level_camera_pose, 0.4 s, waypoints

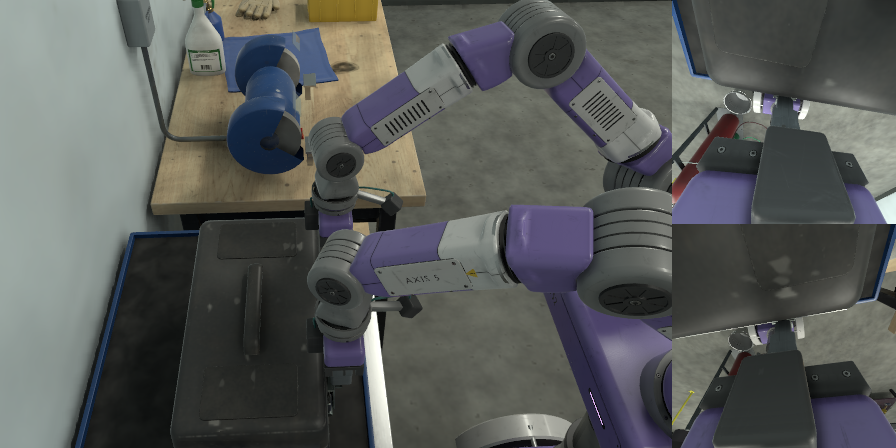R 0 757 688, -1 100 0, -5 0 100, 0. L 11 757 465, -1 100 0, -5 0 100, 0. Camera 1882, 0 70 71, 100 -1 0
R500689422499600500495500600000 L503689366499600500495500600000

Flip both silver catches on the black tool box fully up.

R503692422500600500495500600000 L506692367500600500495500600000
